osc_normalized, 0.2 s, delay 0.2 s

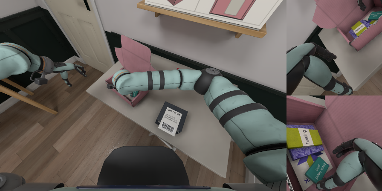R 495 56 825, 0 0 -100, 97 -26 0, 69, tips 13 -1 104, 18 80 106, 3 80 105. L 490 328 909, -1 0 -100, -82 58 1, 70, tips 13 3 104, 17 -78 107, 3 -82 105. Base. Head 0 47. Camera 180 2 1276, 51 0 -86, 0 -100 0

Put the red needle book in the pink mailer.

[-0.090, -0.065, 0.038, -0.011, -0.003, 0.209, -0.71, 0.000, 0.000, 0.000, 0.000, 0.000, 0.000, 0.000, 0.000, 0.000, 0.000, 0.000, 0.000, 0.000, 0.000, 0.000, -0.73, 0.000, 0.000, 0.000, 0.000, 0.000, 0.000, 0.000, 0.000, 0.000, 0.000, 0.000, 0.000, 0.000, 0.000]
